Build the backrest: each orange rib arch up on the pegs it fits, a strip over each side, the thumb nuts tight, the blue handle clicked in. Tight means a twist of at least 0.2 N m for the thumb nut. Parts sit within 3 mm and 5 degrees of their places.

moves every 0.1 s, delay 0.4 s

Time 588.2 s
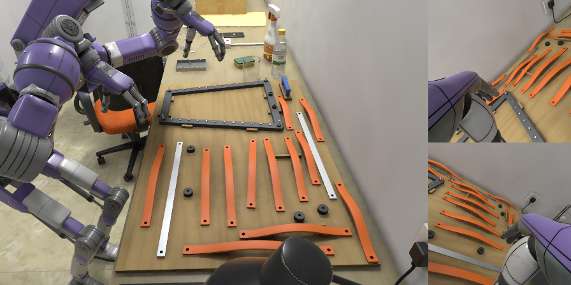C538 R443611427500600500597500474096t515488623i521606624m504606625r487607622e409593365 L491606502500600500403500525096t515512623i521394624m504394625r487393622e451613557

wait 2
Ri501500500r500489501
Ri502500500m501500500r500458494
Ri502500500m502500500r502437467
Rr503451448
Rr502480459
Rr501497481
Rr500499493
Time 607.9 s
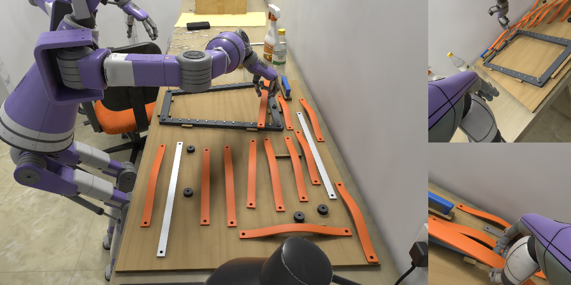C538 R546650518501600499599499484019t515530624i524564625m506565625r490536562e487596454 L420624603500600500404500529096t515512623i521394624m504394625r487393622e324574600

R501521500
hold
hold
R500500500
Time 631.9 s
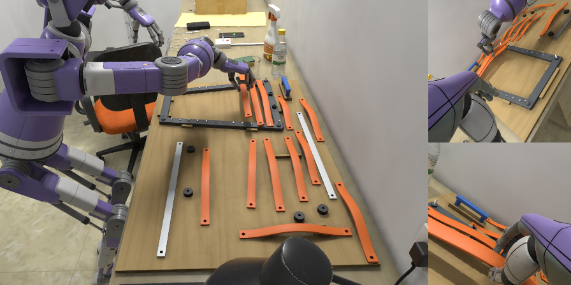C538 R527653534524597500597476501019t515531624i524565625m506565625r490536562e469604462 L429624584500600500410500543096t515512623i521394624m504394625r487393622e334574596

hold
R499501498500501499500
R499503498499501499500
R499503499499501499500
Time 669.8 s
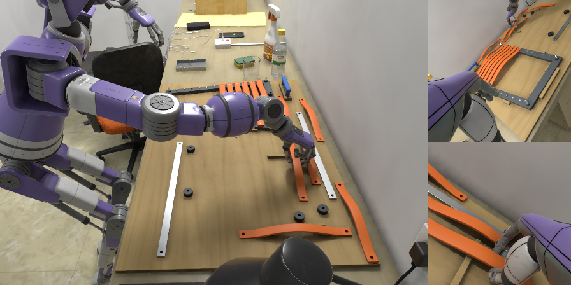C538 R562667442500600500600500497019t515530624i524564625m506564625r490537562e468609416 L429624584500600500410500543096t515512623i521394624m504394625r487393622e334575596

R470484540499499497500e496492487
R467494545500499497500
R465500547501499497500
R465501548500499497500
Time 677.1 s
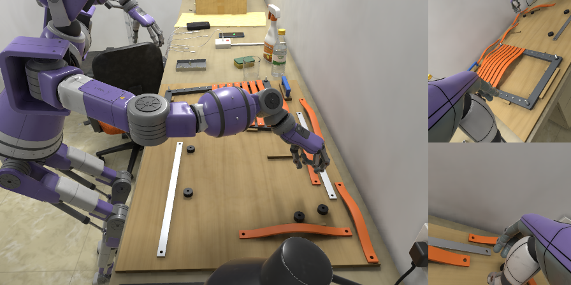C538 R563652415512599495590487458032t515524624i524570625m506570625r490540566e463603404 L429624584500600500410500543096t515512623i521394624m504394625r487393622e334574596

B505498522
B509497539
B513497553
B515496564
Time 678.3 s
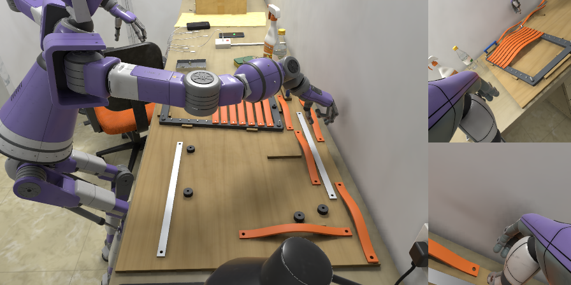C538 R586652477513599499598487487032t515524624i524570625m506570625r490540566e494603436 L406624597501600500401501514096t515512623i521394624m504394625r487393622e313574580

hold
hold
hold
hold
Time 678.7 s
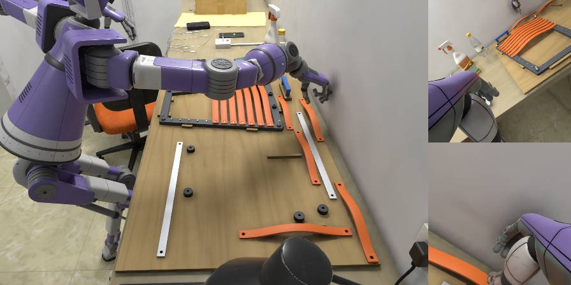C538 R589652507513599500599487501032t515524624i524570625m506570625r490540566e504603454 L395624601501600500400501500096t515512623i521394624m504394625r487393622e305574571

R500512500
R500524500
R500531500
R500529500
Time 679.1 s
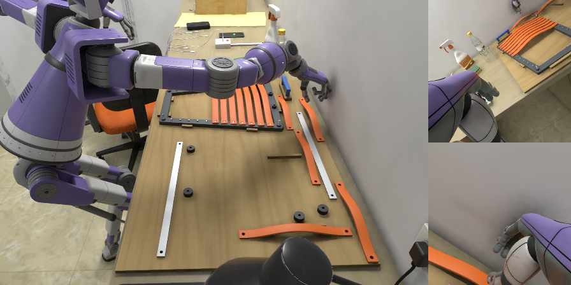C538 R589652508513599501599487501032t515524624i524570625m506570625r490540566e504603454 L395624601500600500400500500096t515512623i521394624m504394625r487393622e304574571

R500524500
R500519500
R500510500
R500504500
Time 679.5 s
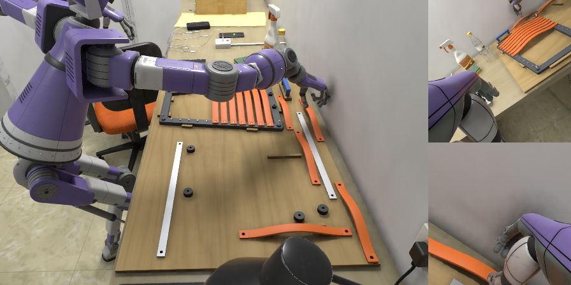C538 R589660508513599501599487501032t515524624i524570625m506570625r490540566e504606456 L395624601500600500400500500096t515512623i521394624m504394625r487393622e304574571

hold
R500500500
Rt500503500i500498500m500497500
R500500500499500500500t500505500i500496500m500495500
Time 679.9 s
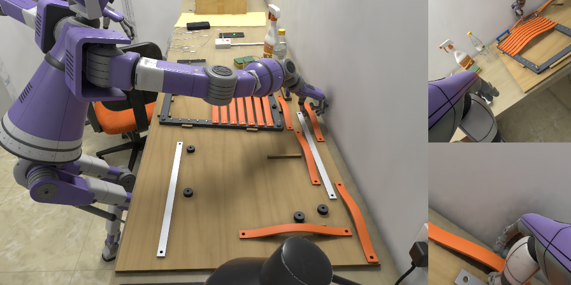C538 R589668508513599501599487501032t515524624i524570625m506570625r490540566e503610457 L395624601500600500400500500096t515512623i521394624m504394625r487393622e304574571

R501500500t500505500i500496500m500495500
Rt500505500i500496500m500495500
Rt500505500i500496500m500495500
Rt500499500i500495500m500500499
Rt501503499i500499500m500498499
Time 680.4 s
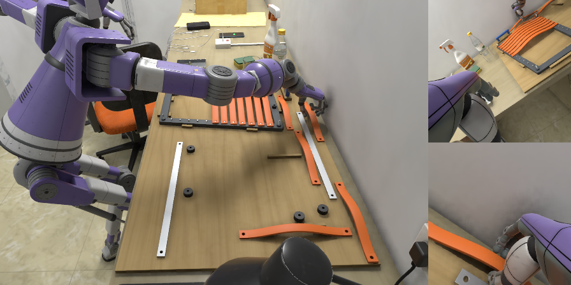C538 R589668508513599500599487501027t515526624i524568625m506568625r490540566e503610458 L395624601500600500400500500096t515512623i521394624m504394625r487393622e304574571

Rt501509497i499498499m500496498r500500498
Rt501515496i499497498m499494498r500500497
Rt501514496i499495498m499493498r500500497
Rr500500497
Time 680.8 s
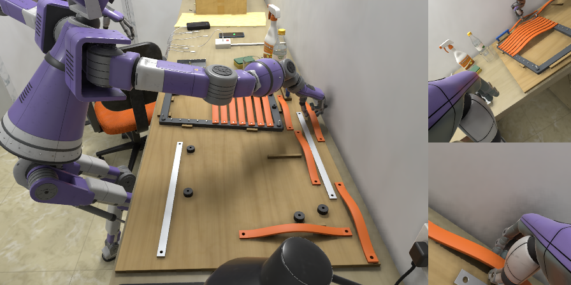C538 R590667508513599500599487501022t515528625i524564626m507565626r490540566e503610458 L395624601500600500400500500096t515512623i521394624m504394625r487393622e304574571

Rt501512497i499494499r500498499
Rr500498499
Rr500498499
Rr500498500
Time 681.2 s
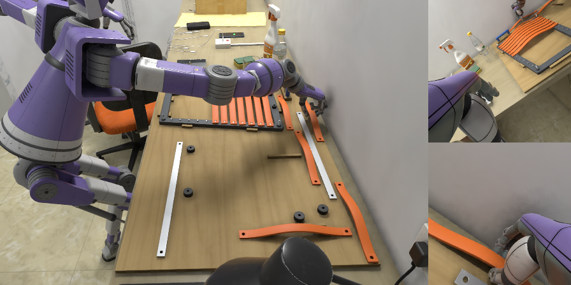C538 R590668508513599500599487501020t515530624i524565625m506565625r490540564e503610458 L395624601500600500400500500096t515512623i521394624m504394625r487393622e304574571

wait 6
R500496500
R500490500
R499474500
R496461502e504480491
R484459510
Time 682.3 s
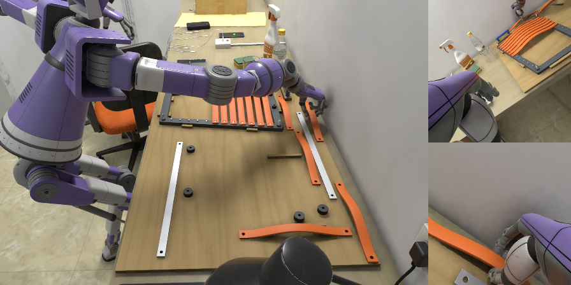C538 R590668508513599500599487501020t515530624i523565625m506564625r490537562e503610458 L395624601500600500400500500096t515512623i521394624m504394625r487393622e304574571

R468469519500499499500
R456485526500498497500
R450494529500498497500
R449501530500498497500e500502500
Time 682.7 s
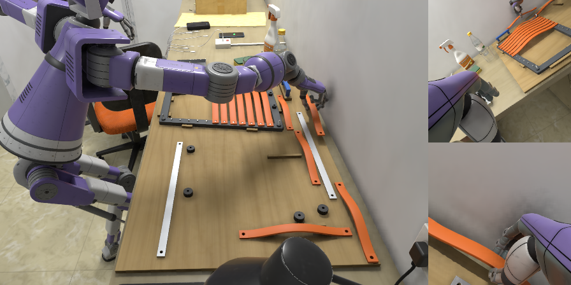C538 R589658508514599500599486501020t515530624i523564625m506564625r490537562e504606456 L395624601500600500400500500096t515512623i521394624m504394625r487393622e304574571

R450501531500497497500e500501504
R448501532500497497500e500504510
R448500531500497497500e500505516
R448501531500498497500e499506520
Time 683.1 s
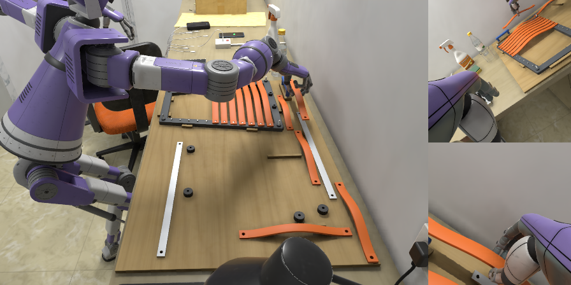C538 R576650517517599500599483503020t515530624i523564625m506564625r490537562e504604451 L395624601500600500400500500096t515512623i521394624m504394625r487393622e304574571

R448501531500498497500e499505525
R448501531500497498500e498505529
R449501530500497498500e496506532
R453500528500498497500e495504531
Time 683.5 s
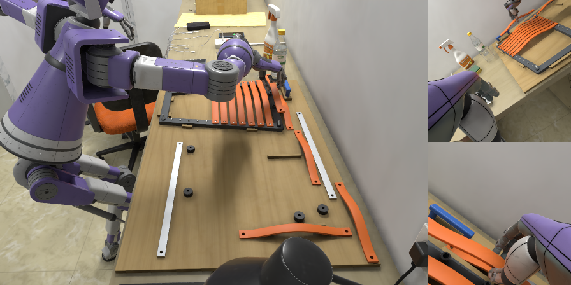C538 R553650531522597501597478507020t515530624i523564625m506564625r490537562e504605454 L395624601500600500400500500096t515512623i521394624m504394625r487393622e304574571

R460501524500498497500
R475500515
hold
hold
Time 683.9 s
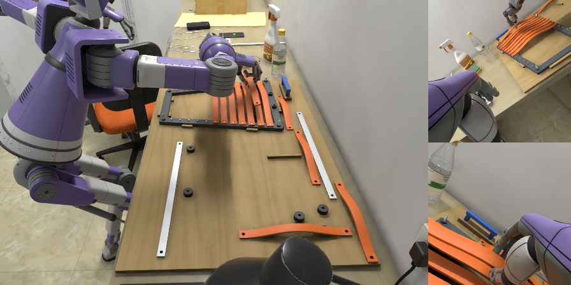C538 R532650544527596502596473510020t515530624i523564625m506564625r490537562e503607465 L395624601500600500400500500096t515512623i521394624m504394625r487393622e304574571

R500500500
B499499499
B493495492
B483487480
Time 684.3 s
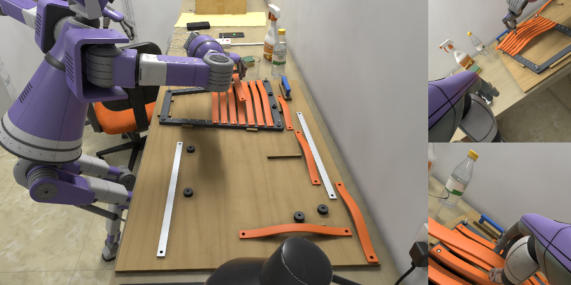C538 R521650551529596503595470512020t515530624i523564625m506564625r490537562e502608473 L395624601500600500400500500096t515512623i521394624m504394625r487393622e304574571

R500499498 B473479467
B466475459
B465475459
B472479467
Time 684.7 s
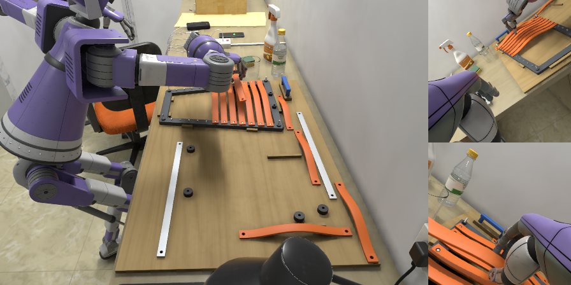C538 R521650549529596502595471511020t515530624i523564625m506564625r490537562e501608471 L395624601500600500400500501096t515512623i521394624m504394625r487393622e305574571

B483487480
hold
hold
hold
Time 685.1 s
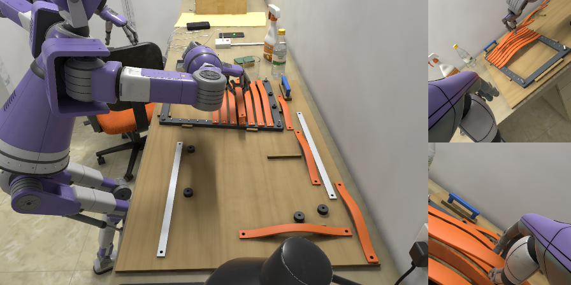C538 R522650519529596500596471501020t515530624i523564625m506564625r490537562e494608444 L402624583500600500401500511096t515512623i521394624m504394625r487393622e309574564

hold
hold
hold
hold
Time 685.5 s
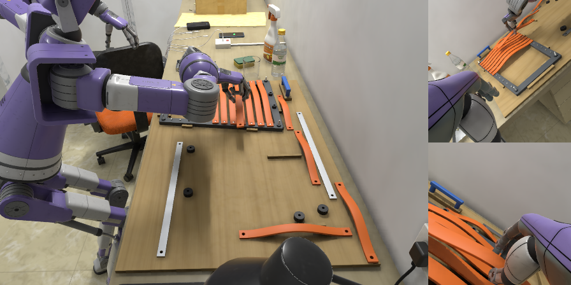C538 R521650509529596499596471498020t515530624i523564625m506564625r490537562e491608435 L404624577500600500401500515096t515512623i521394624m504394625r487393622e310574561

R484500512500499499500
R467500523500498498500
R455500532500498497500e492506539
R453500534500498496500e489505543
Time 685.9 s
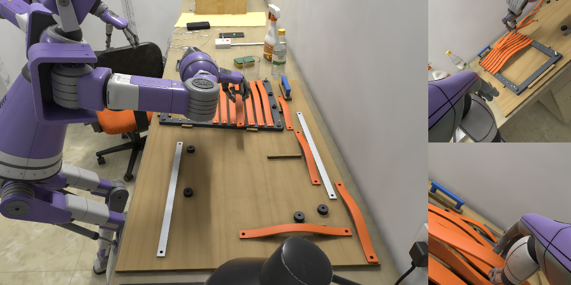C538 R521650509529596498596471498020t515530624i523564625m506564625r490537562e491608435 L404624578500600500401500515096t515512623i521394624m504394625r487393622e310574561

R453501535500498497500e486505545
R453502534499498497500e483504545
R456507533499498497500e482498544
R465513528500498497500e483495537
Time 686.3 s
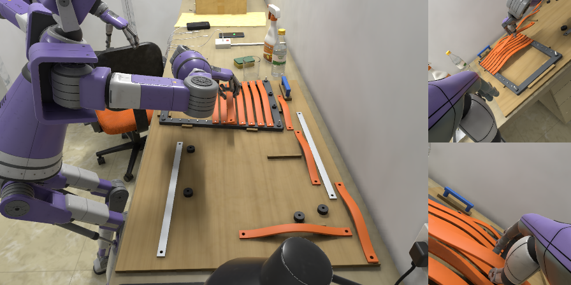C538 R513650515531595499595469500020t515530624i523564625m506564625r490537562e489610444 L404624578500600500401500515096t515512623i521394624m504394625r487393622e310574561

R482523518e488502521
R498527507e494509506
R504520500
R503508499
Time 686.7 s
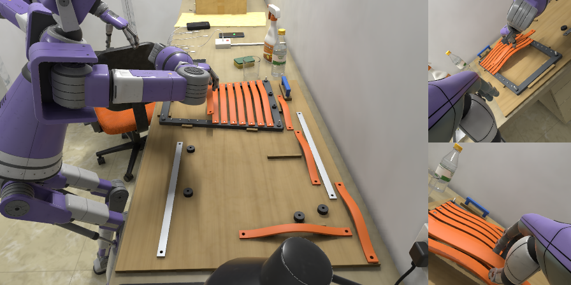C538 R492651531536593499593464503020t515530624i523564625m506564625r490537562e483611463 L404624578500600500401500515096t515512623i521394624m504394625r487393622e310574561

R501501500
hold
hold
R501501499
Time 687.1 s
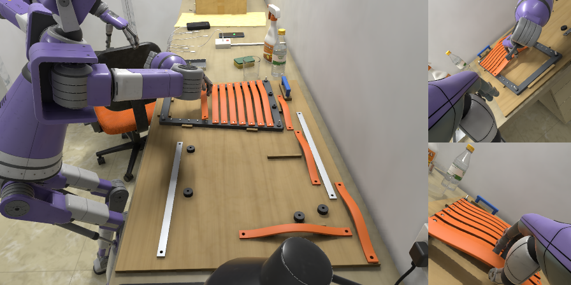C538 R488660536538593500593462504020t515530624i523564625m506564625r490537562e479613469 L404624578500600500401500515096t515512623i521394624m504394625r487393622e310574561

R502501499500499501500
R501502499
R500502500500500500500
R500503500
R500503500
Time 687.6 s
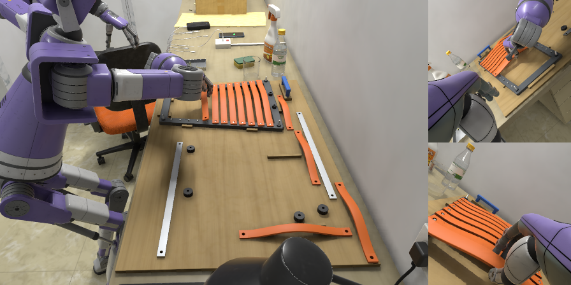C538 R489661536537593500593463504020t515530624i523564625m506564625r490537562e479613468 L404624578500600500401500515096t515512623i521394624m504394625r487393622e310574561

R500503500
R500504500
hold
hold
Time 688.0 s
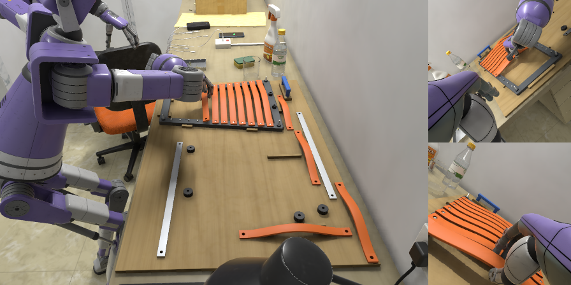C538 R489662536537593500593463504020t515530624i523564625m506564625r490537562e479614468 L404624578500600500401500515096t515512623i521394624m504394625r487393622e310574561

hold
Rt500506499i500497500m500497499r500499501
Rt499500500i500499500m500499500r500500501
Rt500499500i500501500m500501500r500501500
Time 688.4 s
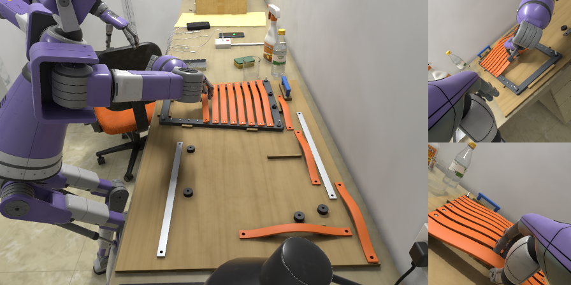C538 R489663536537593500593463504020t515530624i523564625m506564625r490537562e479615468 L404624578500600500401500515096t515512623i521394624m504394625r487393622e310574561

R500500500t500499500i500502500m500502500r500501499
R500498500t500498500i500502500m500502500
R500492499t500497500i500503500m500503500
R502478495500501500500t500494500i500505500m500506500r500501502
R506467489500504501500r500502503e509480494
R512473473500508502500r500502503e515468486
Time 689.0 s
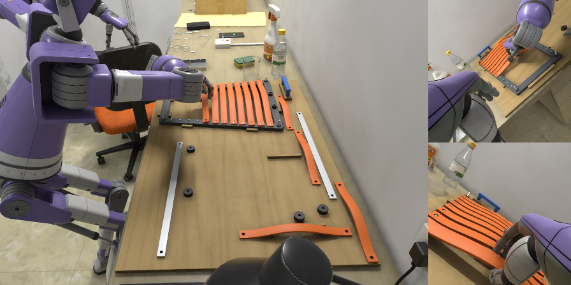C538 R489663536537593500593463504023t515528625i524566626m506566626r490537562e479615468 L404624578500600500401500515096t515512623i521394624m504394625r487393622e310574561

R518487457500513503500r500502502e518463478
R522497448500515504500e518469470
R523499447500516504500e516476466
R523500447500516504500e513479465
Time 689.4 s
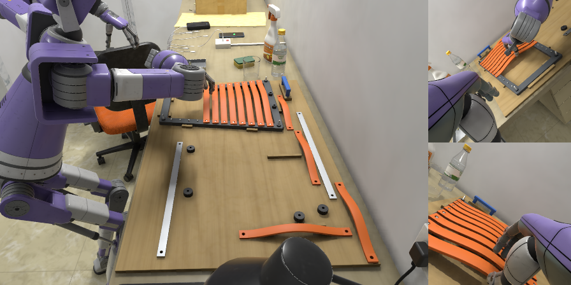C538 R490655534537593500593463502034t515523625i524571626m506571626r490538564e481611466 L404624578500600500401500515096t515512623i521394624m504394625r487393622e310574561

R522500447500517504500e510475467
R522500447500517504500e508469466
R522500447501516504500e505468465
R523500447501516504500e503472462
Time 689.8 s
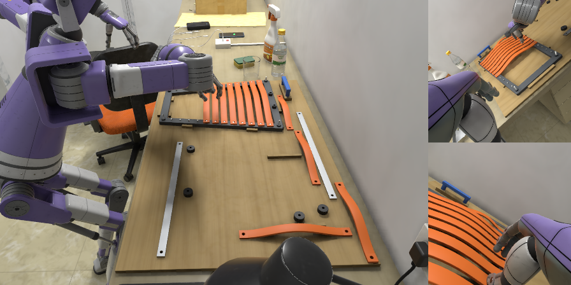C538 R497652514532595494593468484035t515522625i524572626m506572626r490540566e488598455 L404624578501600500401501515096t515512623i521394624m504394625r487393622e310574561

R523500446501516504500e502484457
R522500447501516503500e501495456
R522500447502516503500e498500454
R522500447502516503500e495500454
